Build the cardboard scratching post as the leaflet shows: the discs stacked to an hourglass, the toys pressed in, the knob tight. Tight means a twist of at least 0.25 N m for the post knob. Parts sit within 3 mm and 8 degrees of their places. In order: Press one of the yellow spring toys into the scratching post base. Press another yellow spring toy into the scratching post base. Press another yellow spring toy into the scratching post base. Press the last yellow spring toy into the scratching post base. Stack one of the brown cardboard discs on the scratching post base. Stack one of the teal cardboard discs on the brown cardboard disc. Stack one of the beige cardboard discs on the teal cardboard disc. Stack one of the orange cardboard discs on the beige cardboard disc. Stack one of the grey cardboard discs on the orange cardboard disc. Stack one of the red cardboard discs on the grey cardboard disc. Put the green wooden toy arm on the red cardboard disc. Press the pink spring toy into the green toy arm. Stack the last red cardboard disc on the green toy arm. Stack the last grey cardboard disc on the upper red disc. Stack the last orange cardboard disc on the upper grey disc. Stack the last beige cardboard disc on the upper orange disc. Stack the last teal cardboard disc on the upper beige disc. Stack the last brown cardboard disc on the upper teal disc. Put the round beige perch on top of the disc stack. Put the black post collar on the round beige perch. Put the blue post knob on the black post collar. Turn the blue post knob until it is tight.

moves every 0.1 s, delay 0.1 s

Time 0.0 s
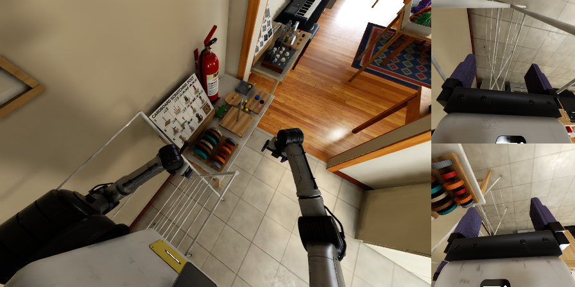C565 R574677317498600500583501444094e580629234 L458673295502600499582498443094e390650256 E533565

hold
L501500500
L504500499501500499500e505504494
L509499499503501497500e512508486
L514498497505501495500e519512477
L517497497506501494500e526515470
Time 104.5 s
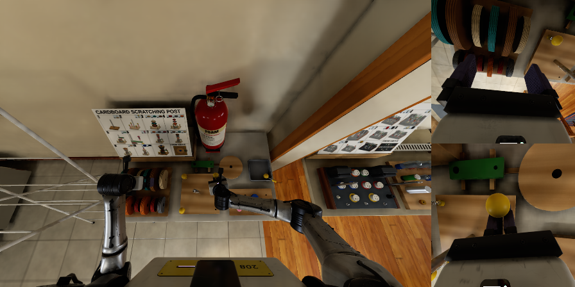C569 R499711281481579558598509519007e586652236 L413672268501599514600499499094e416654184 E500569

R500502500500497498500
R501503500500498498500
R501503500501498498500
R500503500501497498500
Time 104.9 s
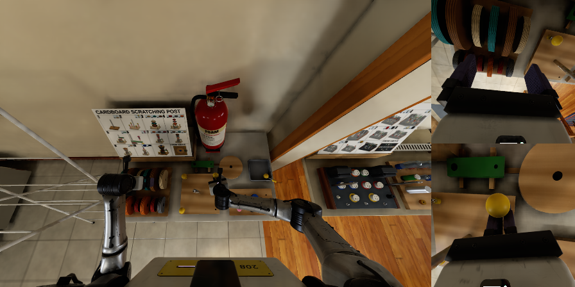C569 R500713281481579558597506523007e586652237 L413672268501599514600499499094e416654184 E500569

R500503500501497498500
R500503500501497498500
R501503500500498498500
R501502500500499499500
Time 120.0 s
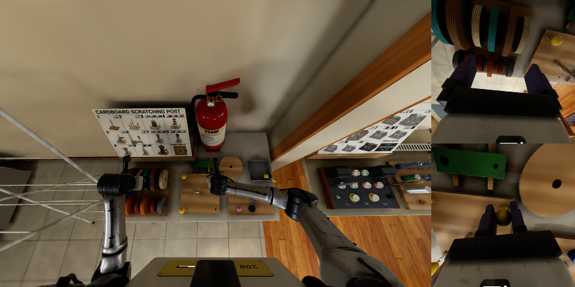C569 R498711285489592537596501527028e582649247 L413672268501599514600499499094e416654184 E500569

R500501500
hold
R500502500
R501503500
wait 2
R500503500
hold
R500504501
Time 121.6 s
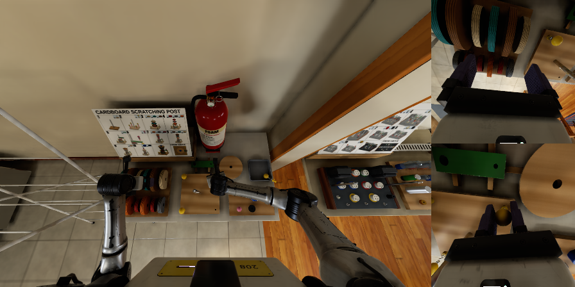C569 R498712285489592537596501527028e582650246 L413672268501599514600499499094e416654184 E500569

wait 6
R500499500
hold
R500500500
hold
hold
hold
hold
hold
R500500500500500500514
hold
hold
hold
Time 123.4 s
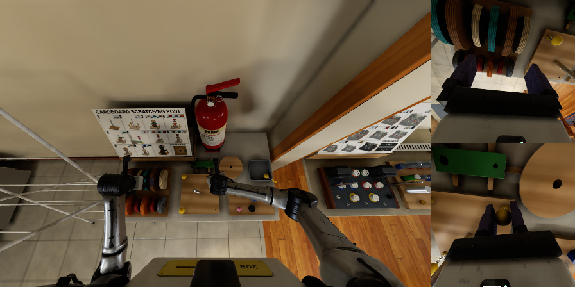C569 R498712285489592537596501527034e581650246 L413672268501599514600499499094e416654184 E500569

hold
hold
R501499500
R501492498
R501483496
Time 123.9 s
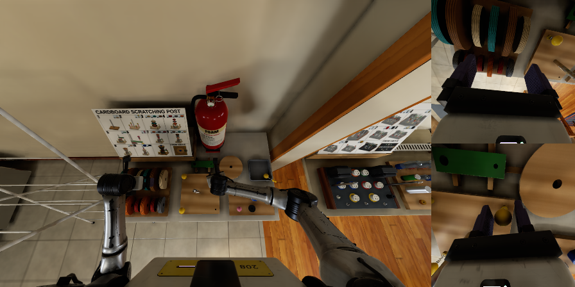C569 R499711285489592537596501527042e582649246 L413672268501599514600499499094e416654184 E500569

R502478495
R502477495
R501485497
hold
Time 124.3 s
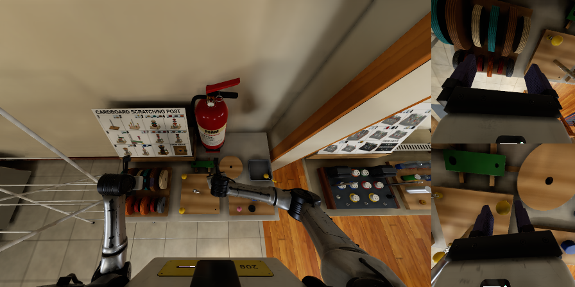C569 R499702283488592537596501527042e585649246 L413672268502599514600499499094e416654184 E500569

hold
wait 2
R499501500
R499502500
hold
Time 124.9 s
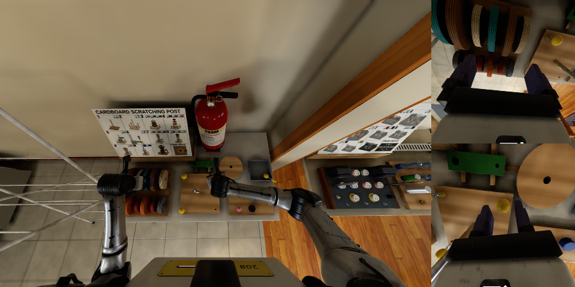C569 R499702283489592537596501527042e584649246 L413672268501599514600499499094e416654184 E500569

hold
hold
R522497495495497497490
R544493489489493494500e538484505
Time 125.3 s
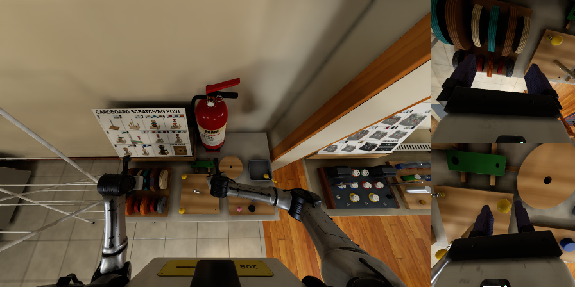C569 R502702282489593534596500529042e587648246 L412672268501599514600499499094e416654184 E500569

R555491489487492493500
R553492490487492492500
R549491489487492492500
R549492489487492492500e536475503
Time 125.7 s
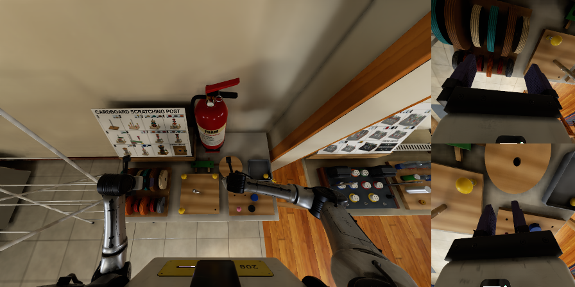C569 R524698277497599515591496540032e604639248 L413672268502599514600499499094e416654184 E500569

R551499495487492492500
R550507501486491491500
R548511503485491491500
R548512503485491491500
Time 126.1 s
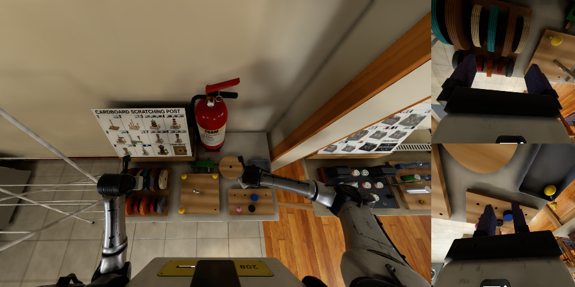C569 R545701276509600496585495553032e615630249 L413672268502599514600499499094e416654184 E500569

R549511503486491491500
R549511503486491492500
R547511503486491492500
R547511503486491491500
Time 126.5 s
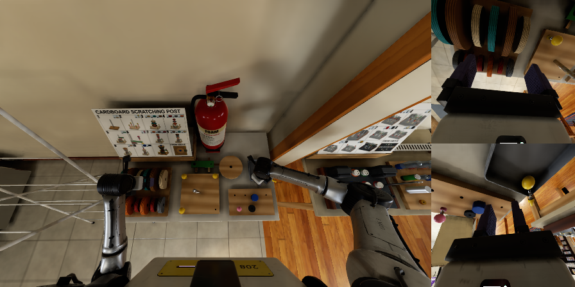C569 R566706277523595477576497565032e621624250 L413672268502599514600499499094e416654184 E500569

R548511503487492491500e503491507
R545512503488492492500
R529507502492495495500
R509503500497498498500
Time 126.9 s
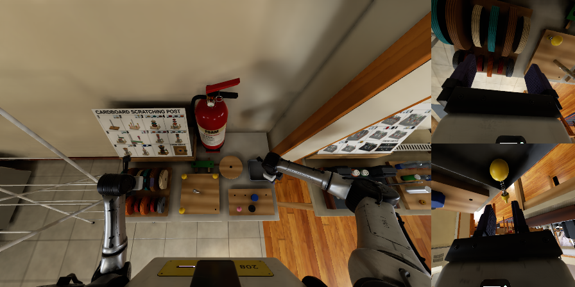C569 R584710277536587465569501573032e621622252 L413672268502599514600499499094e416654184 E500569

hold
R499500500
hold
R501501499
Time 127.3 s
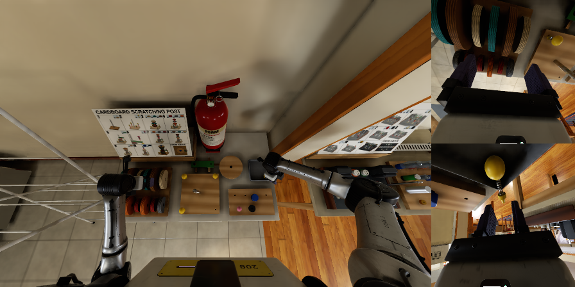C569 R584710277537586465568500573032e621622252 L413672268501599514600499499094e416654184 E500569

R502503498
R503504498
R503504498
R503504498500500499500
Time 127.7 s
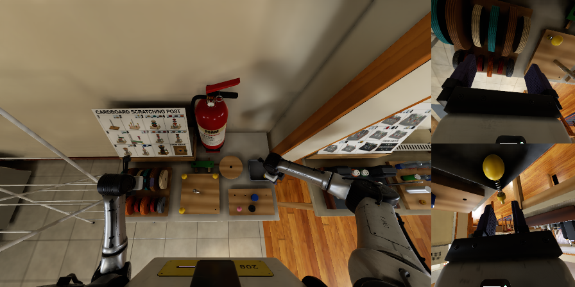C569 R585712277537586465568500573032e622622252 L413672268501599514600499499094e416654184 E500569

R502504498
R502504498
R503504498
R504504498
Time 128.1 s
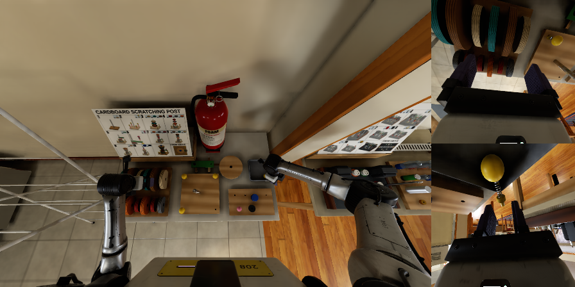C569 R587714276537586465568500573032e621623251 L413672268501599514600499499094e416654184 E500569

R503504498
R501504499
R500504500
R500503500
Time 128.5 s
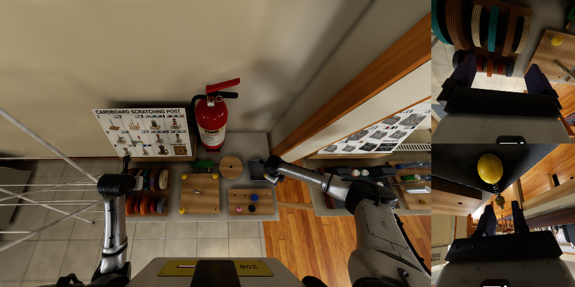C569 R587715275537586465568500573032e621623251 L413672268501599514600499499094e416654184 E500569

R500503500
R500503500
R500503500
R500503500
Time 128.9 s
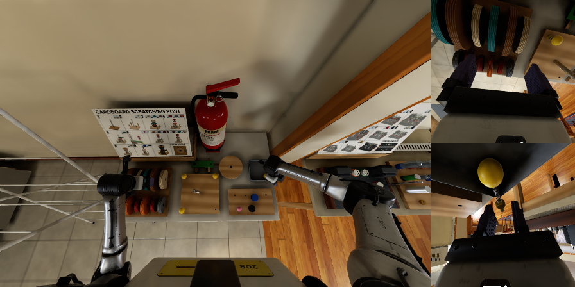C569 R587717275537586465568500573032e621624251 L413672268501599514600499499094e416654184 E500569

R500503500
R499503500
R499503500
hold
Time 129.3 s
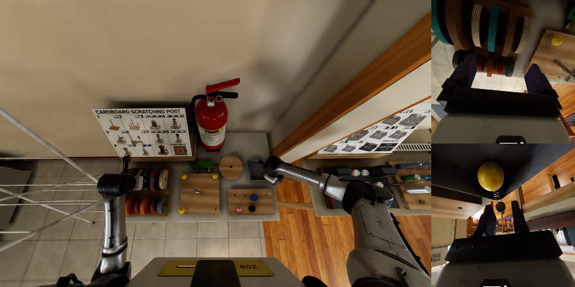C569 R587718275537586465568500573032e620625251 L413672268501599514600499499094e416654184 E500569

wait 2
R500501500
hold
R499501500
R499501499
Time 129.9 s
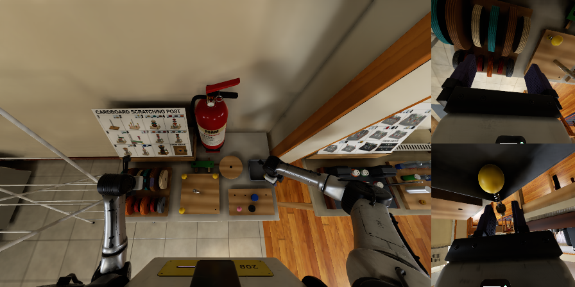C569 R587718275537586465568500573032e620625251 L413672268501599514600499499094e416654184 E500569

hold
hold
hold
R500500500500499500468
hold
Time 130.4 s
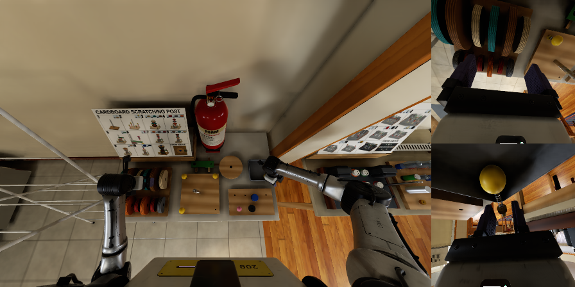C569 R587719275537586465568500573032e619625251 L413672268501599514600499499094e416654184 E500569

hold
hold
hold
hold
